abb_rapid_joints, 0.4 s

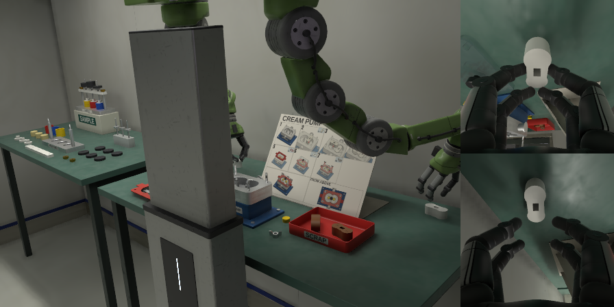R joints 28 19 21 56 158 125 -54, 544 -340 924, 9 36 -93, -97 25 0, 40, tips 18 -28 147, 18 28 147, -18 28 147, -18 -28 147. L joints 36 -4 62 33 139 140 -109, 417 377 932, -13 -35 -93, 93 -36 0, 22, tips 19 19 147, 18 -20 146, -18 -10 144, -18 9 143. Torso joints 841. Base. Camera -749 -862 1465, 65 71 -29, 72 -69 -7
T_ROB_R: MoveAbsJ [28.2,18.6,21.5,56.0,157.8,125.4,-54.4], vmax, fine, tool0;
T_ROB_R: g_MoveTo 40.3;
T_ROB_R: Set_thumb [18.3,-28.1,146.9];
T_ROB_R: Set_index [18.4,28.2,146.9];
T_ROB_R: Set_middle [-18.4,27.6,146.8];
T_ROB_R: Set_ring [-18.4,-27.7,146.7];
T_ROB_L: MoveAbsJ [36.2,-4.1,61.7,33.0,139.1,139.6,-108.7], vmax, fine, tool0;
T_ROB_L: g_MoveTo 22.4;
T_ROB_L: Set_thumb [18.5,18.6,146.5];
T_ROB_L: Set_index [18.4,-19.8,146.3];
T_ROB_L: Set_middle [-18.4,-10.1,143.6];
T_ROB_L: Set_ring [-18.4,9.3,143.4];
Set_torso [840.6];
Set_base [0.0,0.0,0.0];

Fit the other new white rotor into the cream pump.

T_ROB_R: MoveAbsJ [28.1,18.7,21.4,55.9,157.9,125.3,-54.3], vmax, fine, tool0;
T_ROB_R: g_MoveTo 40.4;
T_ROB_R: Set_thumb [18.3,-28.2,146.9];
T_ROB_R: Set_index [18.4,28.3,146.9];
T_ROB_R: Set_middle [-18.4,27.8,146.8];
T_ROB_R: Set_ring [-18.4,-27.8,146.6];
T_ROB_L: MoveAbsJ [36.1,-3.9,61.5,32.9,139.2,139.5,-108.6], vmax, fine, tool0;
T_ROB_L: g_MoveTo 7.0;
T_ROB_L: Set_thumb [18.5,10.6,143.3];
T_ROB_L: Set_index [18.4,-8.8,143.3];
T_ROB_L: Set_middle [-18.4,-8.8,143.6];
T_ROB_L: Set_ring [-18.4,7.5,142.3];
Set_base [7.9,-3.1,0.0];
